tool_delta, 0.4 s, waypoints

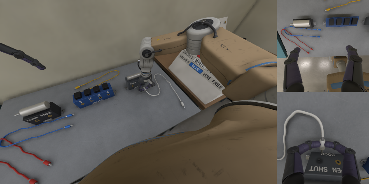R 46 528 399, 1 100 -3, -87 0 -50, 8, tips 0 -13 129, 0 11 130. L -395 200 218, 0 100 0, 90 0 44, 126, tips 0 75 146, 0 -74 147. Base. Head -26 54. Camera 567, 0 81 58, 100 0 0

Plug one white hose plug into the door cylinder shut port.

R494500506500499507492t500516489i500475481 L500500500 B500500500 E501500
